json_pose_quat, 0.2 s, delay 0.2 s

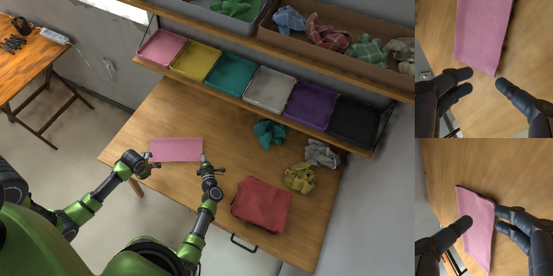R 609 -46 835, 57 45 -69, -55 -43 -72, 28, tips 0 -23 146, 12 22 146, -12 22 146. L 489 190 836, 61 28 -74, -60 -44 -67, 29, tips 0 24 146, 12 -22 147, -12 -22 147. Base. Camera 124 -305 2017, 45 22 -86, 46 -89 1
{"right": {"position": [0.609, -0.046, 0.835], "rotation": [0.353, -0.827, 0.403, -0.171], "gripper": 0.028, "thumb": [0.000, -0.023, 0.146], "index": [0.012, 0.022, 0.146], "middle": [-0.012, 0.022, 0.146]}, "left": {"position": [0.489, 0.190, 0.836], "rotation": [0.288, -0.819, 0.445, -0.219], "gripper": 0.029, "thumb": [0.000, 0.024, 0.146], "index": [0.012, -0.022, 0.147], "middle": [-0.012, -0.022, 0.147]}, "base": [0.000, 0.000, 0.000]}

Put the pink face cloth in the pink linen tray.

{"right": {"position": [0.609, -0.045, 0.853], "index": [0.012, 0.022, 0.147], "middle": [-0.012, 0.022, 0.147]}, "left": {"position": [0.490, 0.190, 0.854], "index": [0.012, -0.023, 0.147]}}
